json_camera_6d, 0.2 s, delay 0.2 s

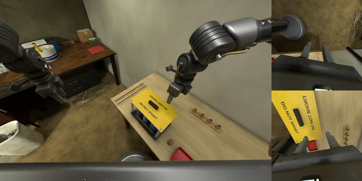R 196 39 476, 0 65 76, 76 -50 42, 60. L -374 36 463, 0 65 76, -39 -70 60, 37. Base. Camera 673, 0 -65 -76
{"right": {"position": [0.196, 0.039, 0.476], "rotation": [-0.652, -0.577, 0.492, 0.758, -0.498, 0.422], "gripper": 0.060}, "left": {"position": [-0.374, 0.036, 0.463], "rotation": [-0.920, 0.295, -0.258, -0.392, -0.700, 0.597], "gripper": 0.037}, "base": [0.000, 0.000, 0.000]}

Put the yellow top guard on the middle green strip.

{"done": true}
